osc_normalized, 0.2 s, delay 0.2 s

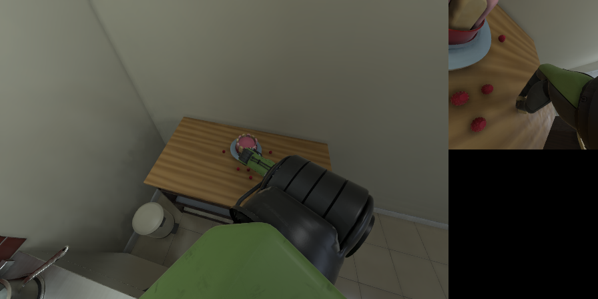R 207 -473 927, -41 7 -91, -26 -96 5, 2, tips 16 31 125, 17 52 126, 6 44 68, -10 41 60. Base. Camera 102 -50 1689, 42 -39 -82, -68 -73 0

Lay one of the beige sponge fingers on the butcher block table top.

[0.002, 0.000, -0.048, 0.018, -0.006, 0.005, 1.00, 0.000, 0.000, 0.000, 0.000, 0.000, 0.000, 0.000, 0.000, 0.000, 0.000, 0.000, 0.000, 0.000, 0.000, 0.000]
